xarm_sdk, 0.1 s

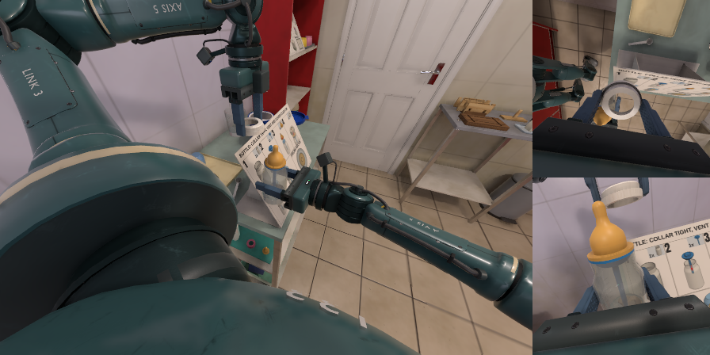R 307 324 229, -32 94 -10, 95 32 0, 64. L 311 396 350, 1 -1 -100, 93 37 0, 66. Base. Head 50 42. Camera 83 64 539, 48 57 -67, 77 -64 0
right.set_servo_cartesian([307.4, 323.6, 229.0, 177.4, -84.5, 111.4])
right.set_gripper_position(493)
left.set_servo_cartesian([311.4, 396.4, 349.7, 179.8, 0.5, 111.4])
left.set_gripper_position(507)
base.move(0.0, 0.0, 0.0)
head.move(50.0, 42.1)

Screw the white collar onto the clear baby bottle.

right.set_servo_cartesian([307.4, 323.6, 229.1, 177.5, -84.5, 111.3])
right.set_gripper_position(416)
left.set_servo_cartesian([313.3, 341.3, 357.7, 180.0, 1.2, 115.9])
left.set_gripper_position(451)
base.move(0.0, 0.1, 0.0)
